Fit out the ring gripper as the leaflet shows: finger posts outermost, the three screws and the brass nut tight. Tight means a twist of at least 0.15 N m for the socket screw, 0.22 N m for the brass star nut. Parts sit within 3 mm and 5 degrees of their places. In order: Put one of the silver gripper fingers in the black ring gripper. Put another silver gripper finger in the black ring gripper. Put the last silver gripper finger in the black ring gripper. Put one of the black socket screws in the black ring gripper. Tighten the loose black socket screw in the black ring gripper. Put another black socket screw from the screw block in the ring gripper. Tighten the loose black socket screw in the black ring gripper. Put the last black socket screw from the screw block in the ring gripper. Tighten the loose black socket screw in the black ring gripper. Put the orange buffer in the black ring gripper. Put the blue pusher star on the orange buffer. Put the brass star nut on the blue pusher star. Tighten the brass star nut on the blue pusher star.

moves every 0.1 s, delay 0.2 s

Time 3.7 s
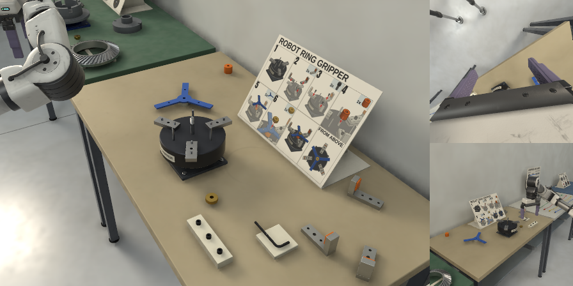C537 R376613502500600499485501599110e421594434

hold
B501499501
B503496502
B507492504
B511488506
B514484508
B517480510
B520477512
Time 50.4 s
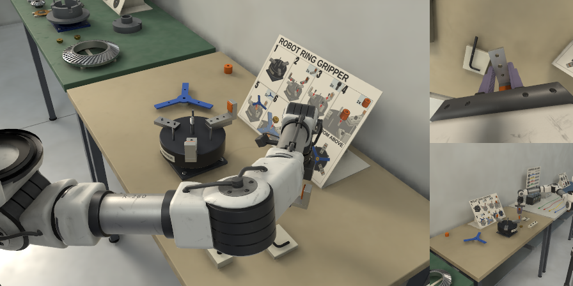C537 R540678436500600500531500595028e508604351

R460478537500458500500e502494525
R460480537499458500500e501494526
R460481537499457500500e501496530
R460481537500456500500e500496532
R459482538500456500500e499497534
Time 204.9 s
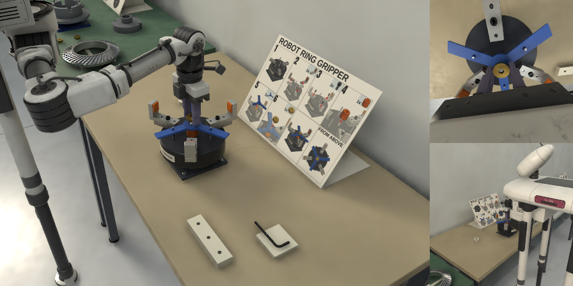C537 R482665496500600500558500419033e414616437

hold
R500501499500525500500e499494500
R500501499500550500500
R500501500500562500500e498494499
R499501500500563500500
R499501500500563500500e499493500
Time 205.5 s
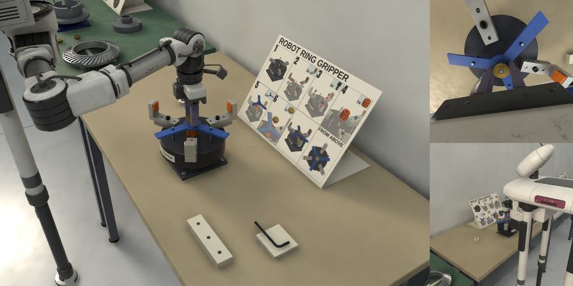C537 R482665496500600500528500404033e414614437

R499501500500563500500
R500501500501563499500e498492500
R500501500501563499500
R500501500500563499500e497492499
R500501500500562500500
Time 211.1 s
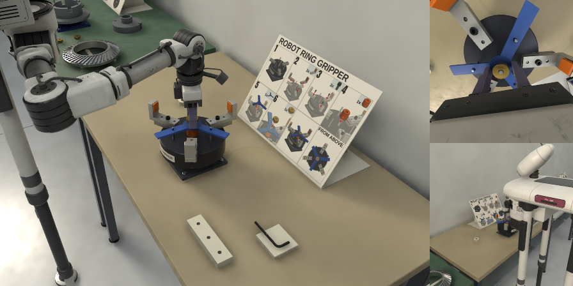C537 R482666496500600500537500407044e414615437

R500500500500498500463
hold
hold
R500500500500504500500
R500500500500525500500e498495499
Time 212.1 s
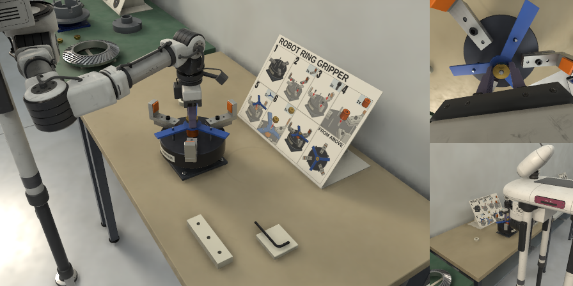C537 R482666497500600500493500400033e414614437

R500500499500563499500e497492499
R500500499500563499500
R500500499500562499500e498492500
R500500499501562499500
R500500499501563499500e497491500
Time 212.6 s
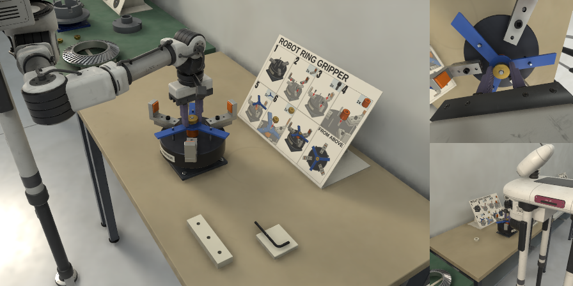C537 R482666497500600500407499463033e414610437

R500500499500563499500
R500499499500563499500e498488501
R499499499500563499500
R499499499500563499500e498490501
R499499499500562500500
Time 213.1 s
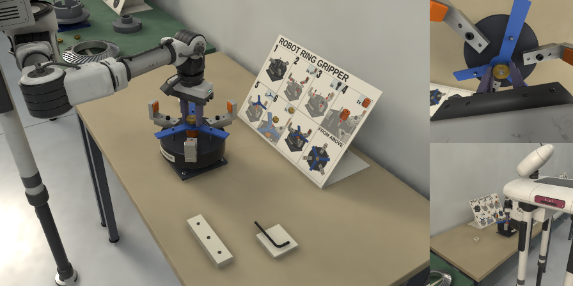C537 R482666497500600500419499559033e413607437

R499499499500562500500e499487502
R499499499500563500500
R499499499500563500500e498486502
R499499499500563499500
R499499500500562499500e498486503
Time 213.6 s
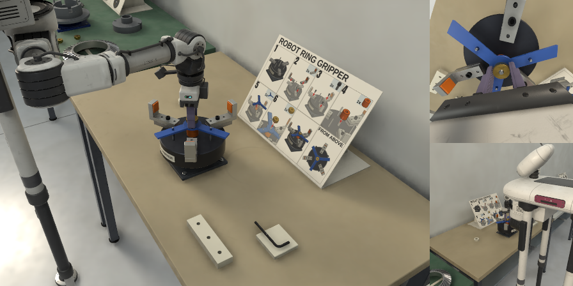C537 R482666496500600500529500596033e413600438

R499499500500562500500
R500499500501563499500e498484504
R500499500501563499500
R500499500501563499500e498483505
R500499500500558499514
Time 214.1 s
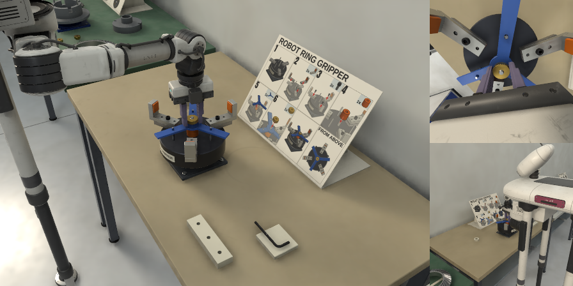C537 R482666496500600500599500515033e412593440

R500499500500537499511
hold
hold
R500499500
hold
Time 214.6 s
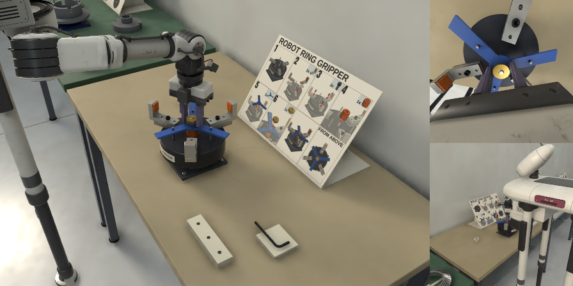C537 R482666496500600500587500451044e412589441

hold
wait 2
R500500500500475500500e500505498
R500500500500450500500
R500501500500439501500e501515495
R500501500499438501500
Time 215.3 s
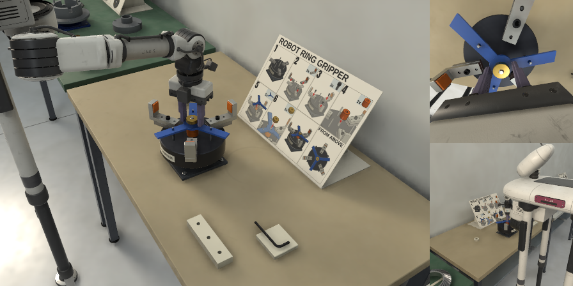C537 R482666496500600500593500462044e412590441

R500500500499438500500e501513497
R500500500500438500500
R500499500500437500500e500511497
R500500500499437500500
R500500500499438500500
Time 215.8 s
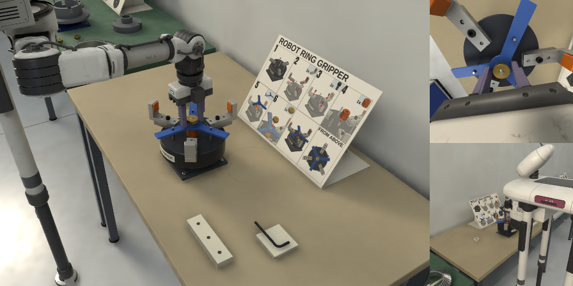C537 R482666496500600501567500574044e412599438

R500501500499438501500e502512498
R500500499499438501500
R500500500499437501500e502509499
R500500500500437500500e500507499
R500500500500438500500
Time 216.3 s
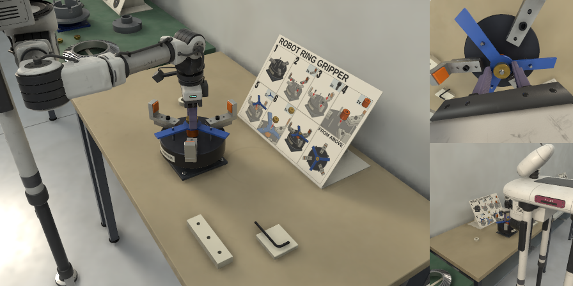C537 R482666496500600500463500593044e413605438

R500500500500438500500
R500500500499437500500e502508500
R500500500499437500500
R499500500499438500500e501505500
R500500500500438501500
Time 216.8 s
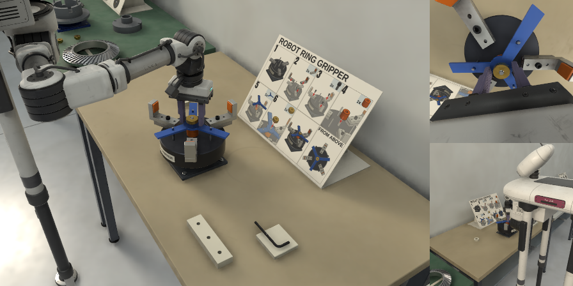C537 R482666496500600500400500506044e413610437

R500501500499438501500e502507500
R500501500499437500500e501506500
R500500500500437500500
R500499500500438500500e499505499
R500500500500438500500
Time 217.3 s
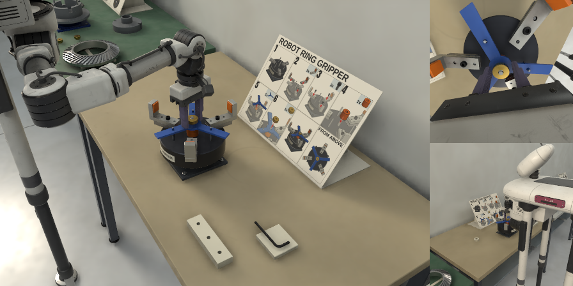C537 R482666496500600500451500413044e414613437

R500500500499438500500e502504501
R500500500500441501460
R500500500500462500460
R500501500500485500460
R500500500e501496501
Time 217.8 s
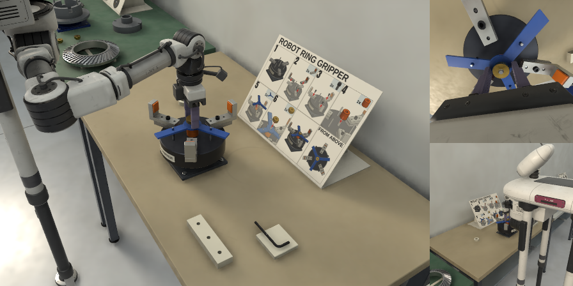C537 R482666496500600500552500415044e414617437

R500500500500500500466
hold
R500500500500505500500
R500500500500525500500
R500500500500548500500e501495501
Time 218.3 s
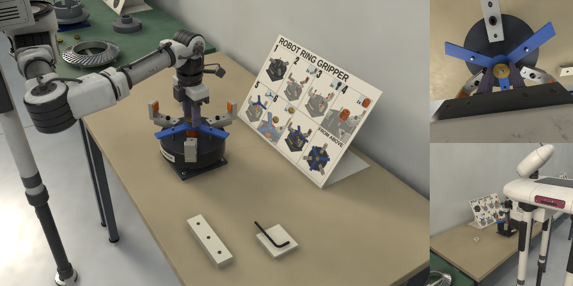C537 R482666496500600500557500418033e414616437

R500500500500560500500
R500500499500562499500e499494500
R501500499500562499500e499493500
R501500499500563499500
R500499499501563499500e498493500
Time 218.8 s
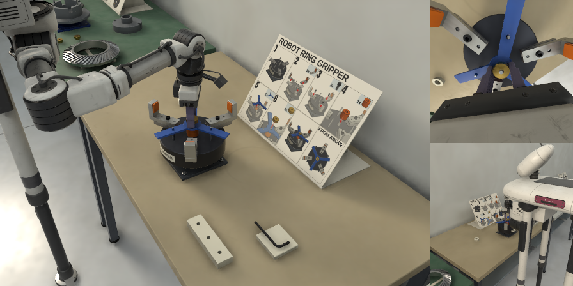C537 R482666497500600500482500402033e414614437

R500499499501563499500
R500499499500563499500e498491500
R500499498500563499500
R500499498500562499500e497489500
R500499498500562499500
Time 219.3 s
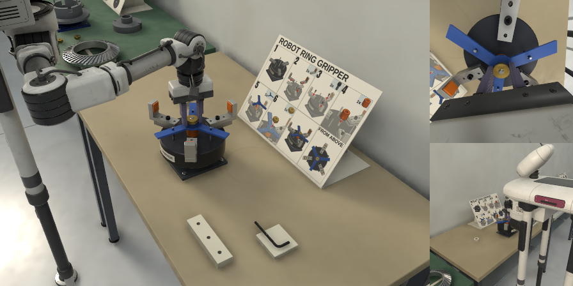C537 R482666497500600500401500485033e414610437

R499499498500563499500e498489501
R499499498500563499500
R499499498500563499500e498489501
R499499499500563500500
R499499499500563500500e499488502
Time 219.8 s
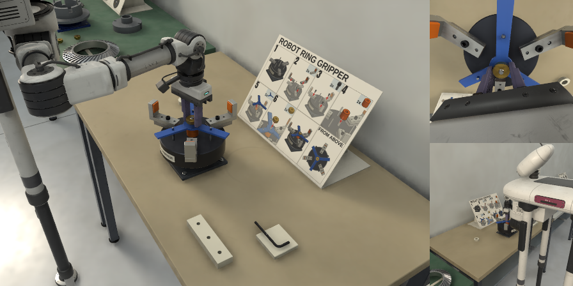C537 R482666497500600500443500582033e413605437

R499499499500562500500e498486502
R499499499500562500500
R499499499500563500500e498487502
R499499500501563499500
R499499500501563499500e497485503
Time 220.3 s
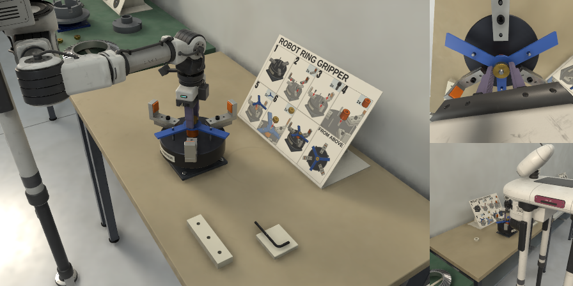C537 R482666496500600500549500587033e413599439

R499498500501562499500
R499498500500562499500e498484504
R500498500500563499500
R500498501500559499514e498483505
R500498501500537499511
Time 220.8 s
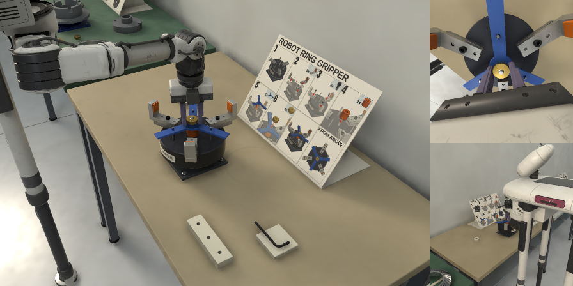C537 R482666496499600500600501494033e412592440

hold
R500498500500502499500
hold
hold
hold
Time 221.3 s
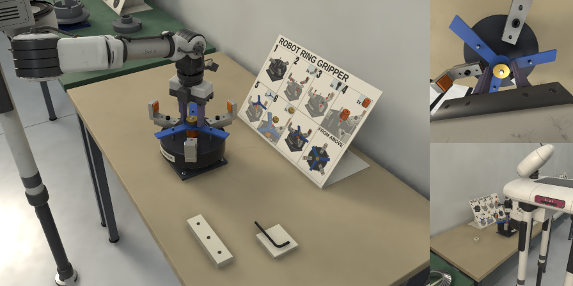C537 R482666496500600500587500451044e412589441

hold
hold
R500500500500475500500
R501500500500450500500e501512496
R501501500500438500500
R500500500499438500500e501513496
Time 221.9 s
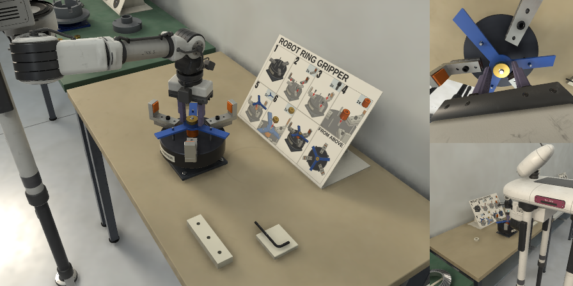C537 R482666496500600500599500483044e412592440

R499500500499438501500
R500500500499437501500e502513497
R500500500500437501500
R500500500500438500500e501511498
R500500500500438500500
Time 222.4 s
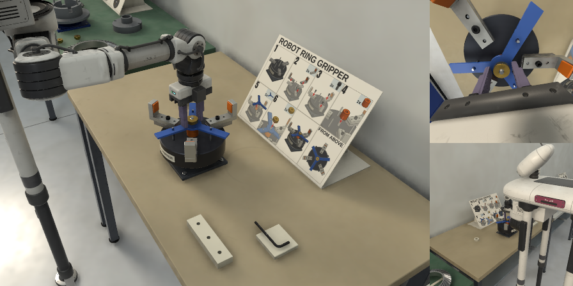C537 R482666496500600500558500582044e412600438

R500500500499437500500e502510499
R500501500499437500500
R500500500499438500500e501508499
R500500500499438501500
R500500500499437501500e501507499
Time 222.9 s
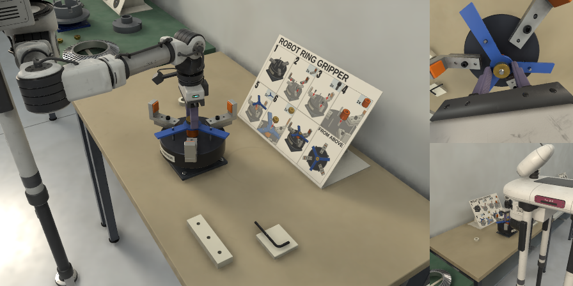C537 R482666496500600500452500588044e413606437

R500500501500437501500
R500500500500438500500e500507499
R500500500500438500500
R499500500499438500500e501505500
R500500501499437500500
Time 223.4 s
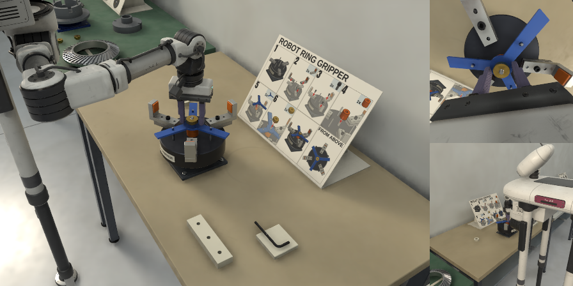C537 R482666496500600500400500495044e413610437

R500500500500437500500e502506501
R500500500500438501500
R500500500500438500500e502505501
R500500500500437500500
R500500500500437500500e499504499
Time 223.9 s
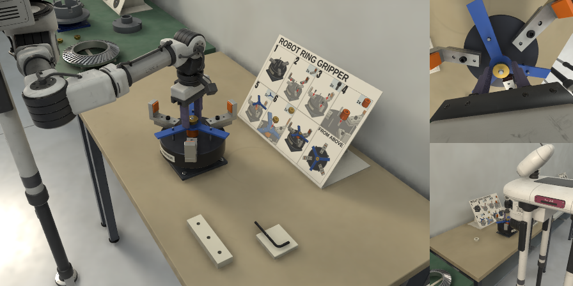C537 R482666497500600500461500408044e414614437

R500500500499438500500
R500500500499442500460e502504501
R500501500500462500460
R500501500500485500460
R500500500
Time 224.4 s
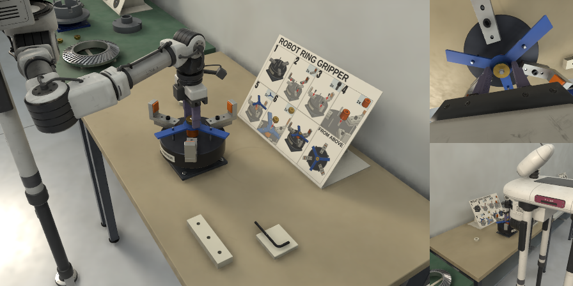C537 R482666497500600500556500417044e414616437

R500500500500500500462
hold
R500500500500504500500
R500499500500525500500e501496501
R500499500501548500500
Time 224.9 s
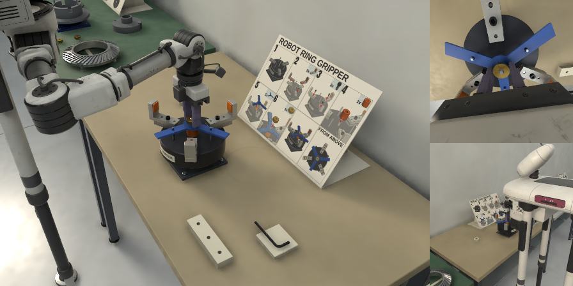C537 R482666497500600500556500417032e414616437

R500499500501560500500e499493500
R500499500501562500500
R500499500500563500500e498492499
R500499500500563499500
R500499500500563499500e499494500
